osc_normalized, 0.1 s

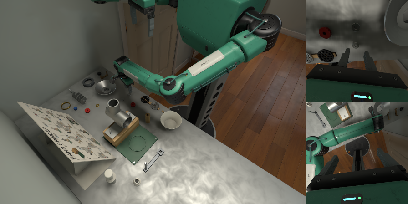R 419 -71 510, 0 0 -100, 0 -100 0, 110. L 454 -202 53, -9 0 -100, 0 -100 0, 40. Base. Camera 787 509 864, -38 -51 -77, -81 58 2

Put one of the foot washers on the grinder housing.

[0.000, 0.000, 0.000, 0.000, 0.000, 0.000, -1.00, 0.002, 0.011, -0.045, 0.000, 0.000, 0.000, 0.28, 0.000, 0.000, 0.000]
